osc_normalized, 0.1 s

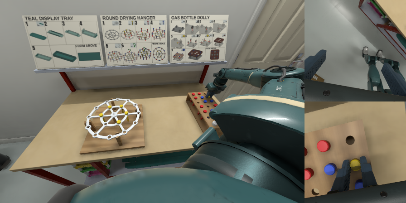R 312 -755 926, 18 -11 -98, -51 -86 0, 20. L 406 398 1162, 0 0 -100, 0 -100 0, 110. Base. Head -37 42. Camera 96 -51 1405, 59 -45 -67, -61 -79 0

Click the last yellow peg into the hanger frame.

[0.001, -0.002, 0.075, 0.000, 0.000, 0.000, 0.99, 0.000, 0.000, 0.000, 0.000, 0.000, 0.000, -1.00, 0.000, 0.000, 0.000, 0.000, 0.000]
